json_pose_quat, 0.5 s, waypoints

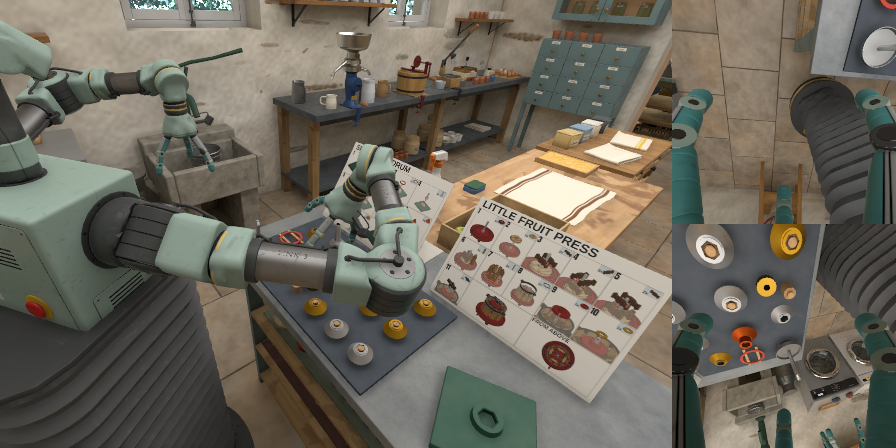R 375 -379 1060, 3 49 -87, -36 82 45, 142, tips 0 -82 147, 71 41 147, -71 41 147. L 496 90 1125, 0 0 -100, 0 -100 0, 142, tips 0 82 147, 71 -41 147, -71 -41 147. Base. Camera -293 -593 1550, 81 22 -55, 28 -96 4
{"right": {"position": [0.375, -0.379, 1.060], "rotation": [0.062, -0.174, 0.951, 0.247], "gripper": 0.142, "thumb": [0.000, -0.082, 0.147], "index": [0.071, 0.041, 0.147], "middle": [-0.071, 0.041, 0.147]}, "left": {"position": [0.496, 0.090, 1.125], "rotation": [0.001, -1.000, 0.000, 0.001], "gripper": 0.142, "thumb": [0.000, 0.082, 0.147], "index": [0.071, -0.041, 0.147], "middle": [-0.071, -0.041, 0.147]}, "base": [0.000, 0.000, 0.000]}

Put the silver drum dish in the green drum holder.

{"right": {"position": [0.426, -0.244, 1.046], "rotation": [0.060, -0.455, 0.858, 0.230]}, "left": {"rotation": [0.001, -1.000, 0.000, 0.000]}}
